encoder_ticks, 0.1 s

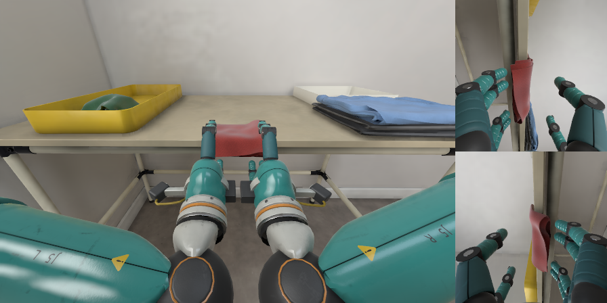R joints 68 35 -95 111 -54 -106 -76, 482 -66 3, 99 -1 10, 10 0 -99, 78, tips 0 -48 145, 12 46 146, -12 47 146. L joints 62 29 -86 108 -60 -98 -82, 484 30 4, 99 -1 11, -11 0 99, 77, tips 0 48 146, 12 -47 147, -12 -46 147. Torso joints 386. Base. Head 0 29. Camera 187 0 157, 88 0 -48, 0 -100 0
2821,2442,969,3316,1429,845,1187,78,0,-48,145,12,46,146,-12,47,146,2748,2381,1067,3273,1370,928,1116,77,0,48,146,12,-47,147,-12,-46,147,386,0,0,2048,2049,2374

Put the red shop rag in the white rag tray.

2806,2450,1008,3300,1428,892,1184,78,0,-48,145,12,47,146,-12,47,146,2759,2385,1080,3254,1389,949,1130,77,0,48,146,12,-47,147,-12,-47,147,386,0,0,2048,2049,2375
